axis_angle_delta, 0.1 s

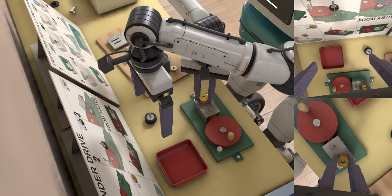R 380 70 58, 0 0 -100, 70 -72 0, 25. L 578 145 219, 0 0 -100, 0 -100 0, 128. Base. Camera 776 627 931, -22 -58 -79, -89 45 -8

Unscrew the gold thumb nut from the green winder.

right position: 0.0 0.1 0.0; rotation: 0.00 0.00 1.00 16.5; gripper: 3.6
left position: 0.0 0.0 0.0
base: 0.0 0.0 0.0
